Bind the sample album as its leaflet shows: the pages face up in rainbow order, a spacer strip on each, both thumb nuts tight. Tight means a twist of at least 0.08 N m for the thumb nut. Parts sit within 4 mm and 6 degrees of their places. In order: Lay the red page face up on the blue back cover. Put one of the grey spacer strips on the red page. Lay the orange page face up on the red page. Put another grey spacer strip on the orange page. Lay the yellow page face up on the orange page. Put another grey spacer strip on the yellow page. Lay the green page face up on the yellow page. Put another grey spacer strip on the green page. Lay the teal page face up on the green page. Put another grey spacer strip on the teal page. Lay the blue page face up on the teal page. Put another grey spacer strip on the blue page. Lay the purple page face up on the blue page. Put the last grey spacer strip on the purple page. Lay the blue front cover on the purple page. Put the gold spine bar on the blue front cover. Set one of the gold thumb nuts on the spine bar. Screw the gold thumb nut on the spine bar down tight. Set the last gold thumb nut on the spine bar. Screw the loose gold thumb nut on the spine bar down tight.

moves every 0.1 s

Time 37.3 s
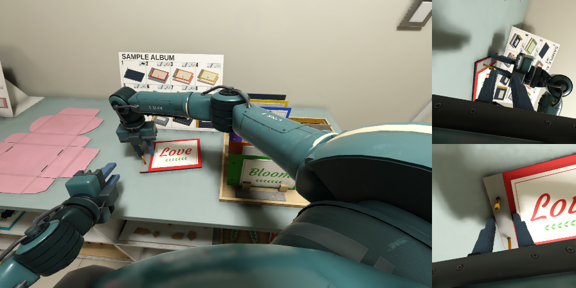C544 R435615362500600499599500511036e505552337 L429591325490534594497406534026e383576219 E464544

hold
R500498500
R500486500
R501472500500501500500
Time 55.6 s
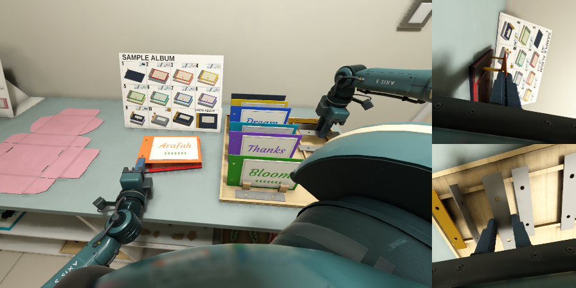C544 R596603377500600500491500400027e609527307 L438604346486507599510401509001e406596228 E464544

R501494500
hold
hold
hold
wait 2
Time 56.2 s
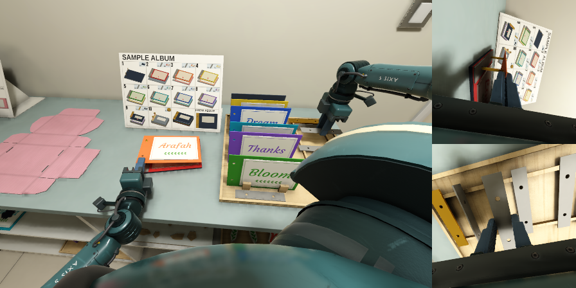C544 R596602377500600500491500400027e609527306 L438604346486507599510401509001e406596228 E464544

hold
hold
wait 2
L499500500
L500500499500500500500
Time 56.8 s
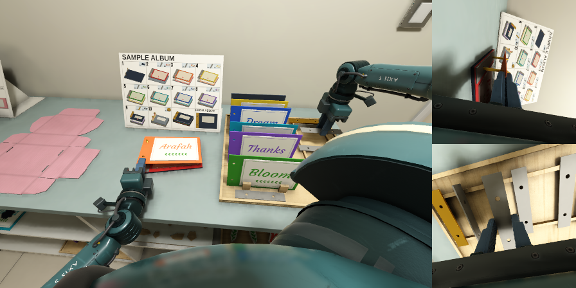C544 R596602377500600500491500400027e609527306 L438605346487508599510401510001e405596228 E464544

hold
L501500500
L500501502
hold
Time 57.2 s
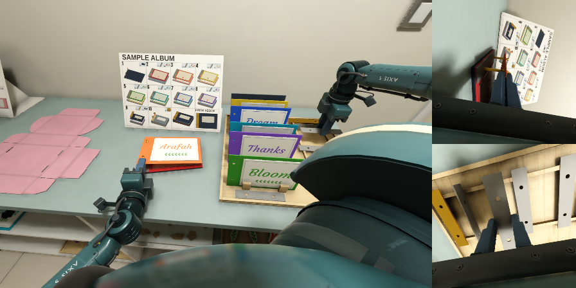C544 R596602377500600500491500400027e609527306 L438605346486508599510401510001e406596228 E464544

L499500500
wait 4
L500499500
hold
hold
hold
R496487500500497500500 L500500500500500500514
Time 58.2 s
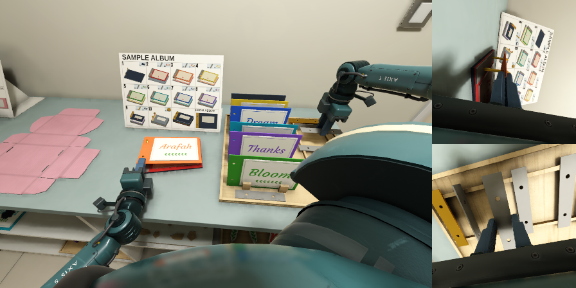C544 R596602377500600500491500400027e609527306 L438605346487509599510401510001e405596228 E464544

R491472500500495500500 L500500500500500500523
R487459501499493500500
R483453501499491500500e500502500 L500500500500500500535
R474454500500488500500e499506503
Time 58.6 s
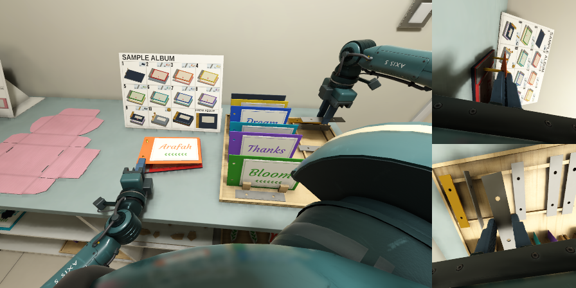C544 R591586378500600500501500400027e609527305 L438605346487509599511401510002e405596228 E464544

R465459498500485500500 L500500500501500500540
R455472496499483500500 L500500500501500500538
R447484495499482500500 L500500500
R445493494500481500500
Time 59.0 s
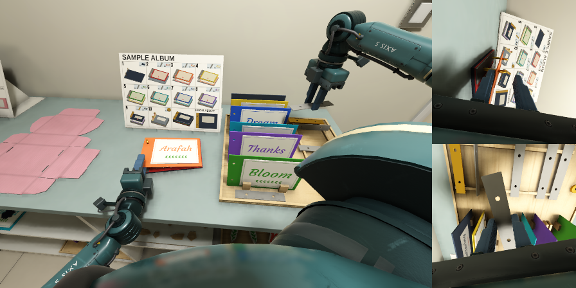C544 R573573377500600500525500403027e606530311 L438605346487508599511401510038e406596228 E464544

R445498493500481501500 L500500498
R445500492500481501500 L501499491
R445501492500481501500 L502499483
R446501492500481500500 L503499476
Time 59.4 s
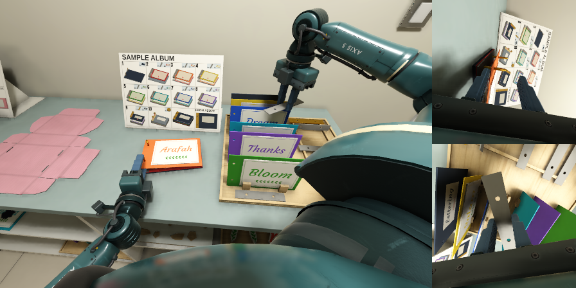C544 R550573374499600500551500414027e600535320 L439605342487508599511401510049e405597225 E464544

R446501493500481500500 L502497473499500499491
R446501493500481501500 L496490473495499497500
R446500494500481501500e468511526 L489482474491499494487
R446500493500481500500 L485476477488499492500
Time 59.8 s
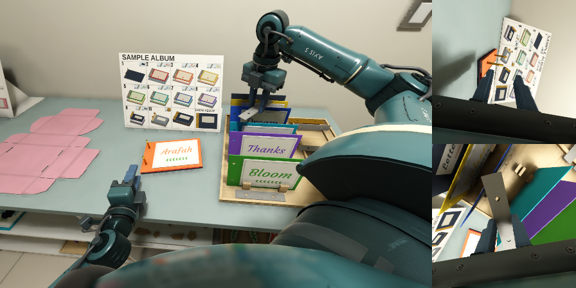C544 R527573371499600500572501431027e587541332 L437601331486515598506402516031e399594218 E464544

R446501492500481500500e462505524 L484475480487499492495
R446502492500481501500e462501521 L487478486488499493500
R446501494500482501500e461495519 L490484490491500495500
R445503494500482501500e459494517 L495491495
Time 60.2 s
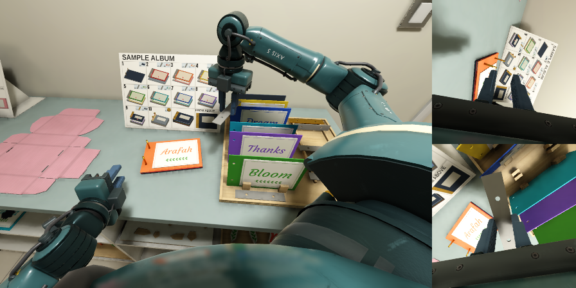C544 R504574368499600499588500453027e570542342 L432592324488532594496405532026e389585217 E464544

R445505494500482500500e457491515
R446509494500482500500e457492512
R447512495500484501500
R448517494500485501500
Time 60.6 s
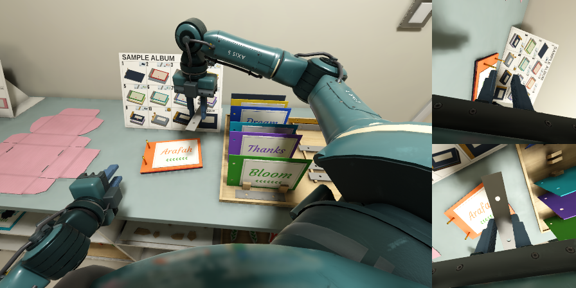C544 R481577366499600499597500477027e552539347 L431591324488533594496406533026e388584217 E464544

R450523494501486501500
R452528494501487501500
R454532494500489501500
R455534494500490500500
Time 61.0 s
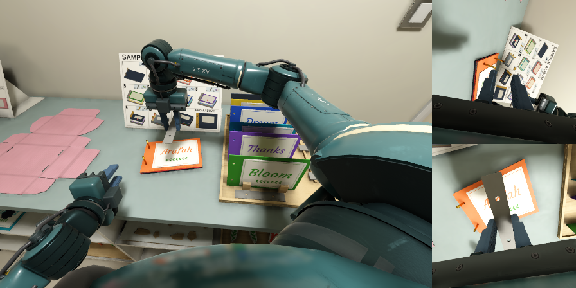C544 R460588364499600499600501496027e533543347 L431591324488533594496406533026e388584217 E464544

R458534495500490500500
R463530496501491501500
R470525497501493501500
R480516499500495501500 L500500500
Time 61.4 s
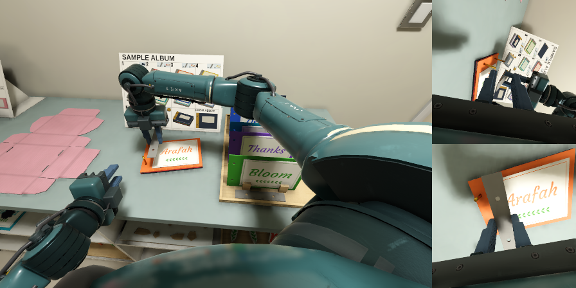C544 R445600362499600499600501509027e518548343 L431591324488533594496406533026e388584217 E464544

R488510500500497501500
R495505500
R497503499
R499501500500500500500
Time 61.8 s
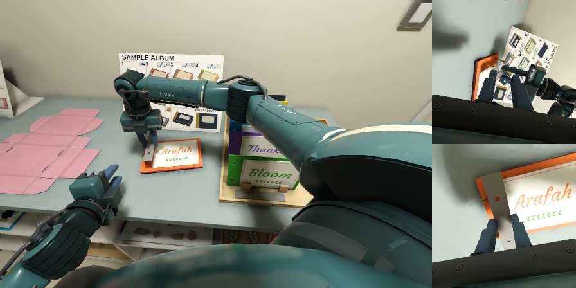C544 R441603362499600499599502512027e514549342 L431591324488533594496406533026e388584217 E464544

hold
hold
R500500500
R499500500
R494501499
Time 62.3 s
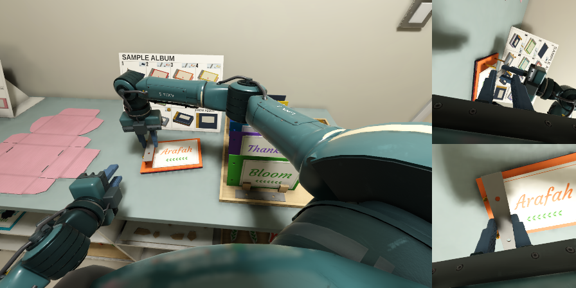C544 R441603362499600499599501512027e514549342 L431591324488533594496406533026e388584217 E464544

R489501498
R487501497
R488501497
R493502499
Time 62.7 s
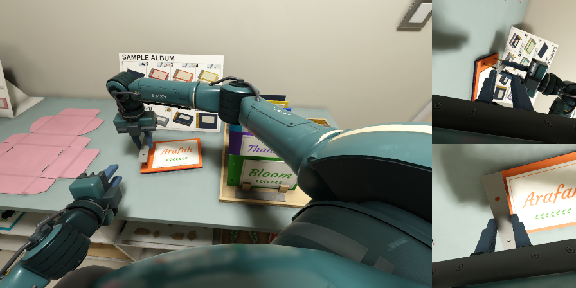C544 R436604361499600499599501512027e509549340 L431591324488533594496406533026e388584217 E464544

R497503501
R499503501500499500500
R500503500
R500502500
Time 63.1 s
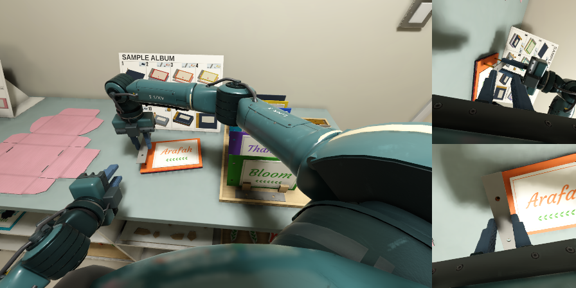C544 R435605361499600499599501513027e508549340 L431591324488533594496406533026e388584217 E464544

R500502500
hold
R501501499
R501502500
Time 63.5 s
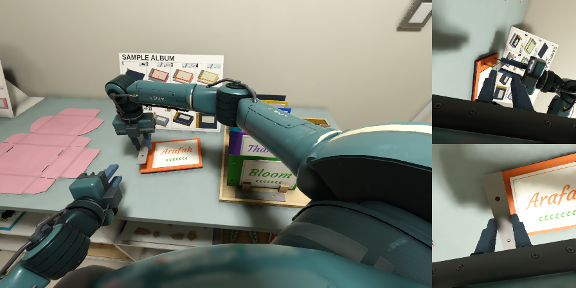C544 R435606361499600499599501513027e508549339 L431591324488533594496406533026e388584217 E464544

R501502501
R500502501
R499501500
R499502500
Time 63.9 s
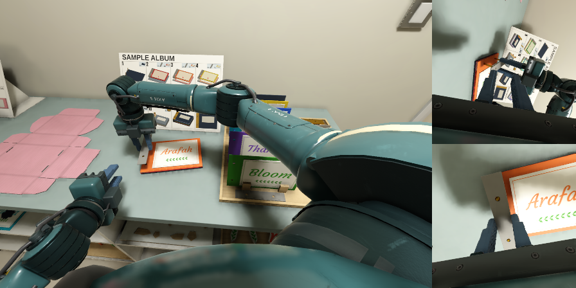C544 R435606361499600499599501513027e508550339 L431591324488533594496406533026e388584217 E464544

R500502500
R500502500
hold
hold
